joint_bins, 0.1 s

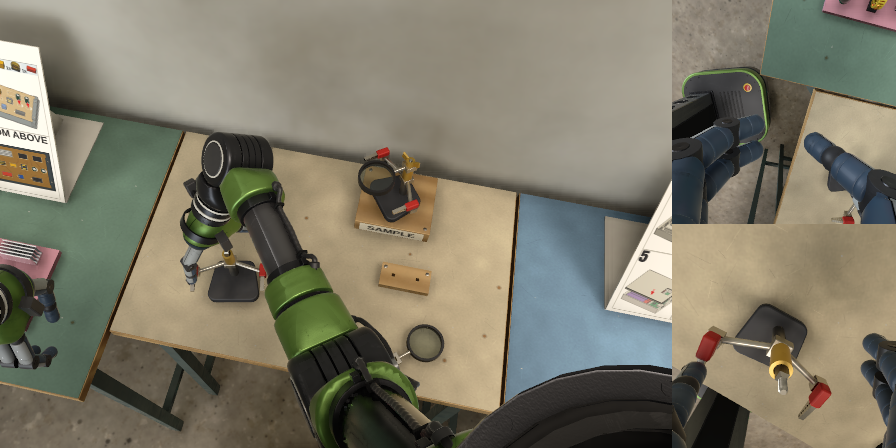R joints -19 19 68 36 -95 81, 521 -14 101, 0 -7 -100, 49 -87 6, 126, tips 0 -72 145, 12 70 147, -12 70 147. L joints 3 -22 131 9 -71 167, 377 220 215, -2 0 -100, 98 -17 -2, 32, tips 0 25 146, 12 -24 147, -12 -24 147. Torso joints 783. Base. Camera 126 -136 995, 43 -6 -90, -10 -99 2

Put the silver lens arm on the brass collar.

128 128 132 128 125 130 251 128 128 128 128 128 128 128 128 128 128 128 128 128 128 128 64 128 128 128 128 128 128 128 128 128 128 128 128 128
